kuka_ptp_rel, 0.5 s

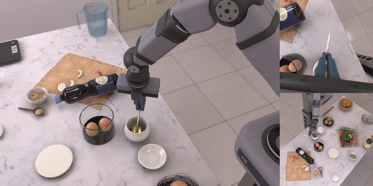R joints 54 40 104 -22 34 88, 276 -394 90, -13 -19 -97, -83 56 0, 6. Torso joints 910. Camera 520 163 809, -27 -63 -73, -92 40 0

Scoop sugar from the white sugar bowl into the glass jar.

PTP_REL {A1 8.06, A2 2.48, A3 -8.37, A4 18.98, A5 8.29, A6 -23.81}
GRIP(0.4)
